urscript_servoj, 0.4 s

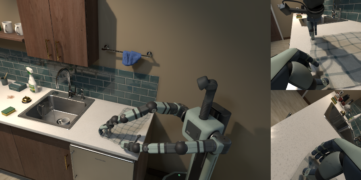R joints 114 5 -9 49 24 -35 27, 687 -393 935, 0 0 -100, 61 -80 0, 34, tips 13 16 104, 18 63 105, 3 63 105, -10 63 102. L joints 96 -13 53 39 -2 -38 -14, 566 -225 935, -45 -54 -71, -77 64 -1, 20, tips 12 -16 104, 13 -62 105, 5 -37 63, -8 -33 56. Torso joints 683. Camera 1137 791 2086, -45 -74 -50, -87 48 7
servoj([1.9897, 0.0928, -0.1491, 0.8638, 0.4230, -0.6038, 0.4637]) # right
rq_move(148) # right
set_thumb([0.013, 0.016, 0.104]) # right
set_index([0.018, 0.063, 0.105]) # right
set_middle([0.003, 0.063, 0.105]) # right
set_ring([-0.010, 0.063, 0.102]) # right
servoj([1.6748, -0.2254, 0.9225, 0.6829, -0.0324, -0.6565, -0.2439]) # left
rq_move(191) # left
set_thumb([0.012, -0.016, 0.104]) # left
set_index([0.013, -0.062, 0.105]) # left
set_middle([0.005, -0.037, 0.063]) # left
set_ring([-0.008, -0.033, 0.056]) # left
set_torso([0.683])

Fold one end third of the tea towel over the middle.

servoj([1.9536, 0.0918, -0.1445, 0.8434, 0.4222, -0.5922, 0.4765]) # right
rq_move(147) # right
set_ring([-0.010, 0.064, 0.102]) # right
servoj([1.6410, -0.2406, 0.9127, 0.6572, -0.0402, -0.6486, -0.2550]) # left
set_middle([0.006, -0.037, 0.062]) # left
set_ring([-0.008, -0.033, 0.055]) # left
